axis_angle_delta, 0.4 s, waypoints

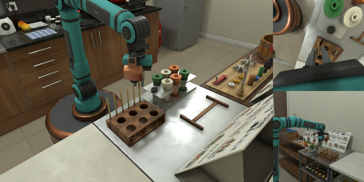R 626 -173 141, 0 0 -100, 94 34 0, 20. Camera 997 -751 570, -46 69 -56, 85 52 -5

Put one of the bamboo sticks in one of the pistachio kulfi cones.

position: -0.1 0.0 -0.8; rotation: -0.33 -0.13 0.94 0.7; gripper: 0.4
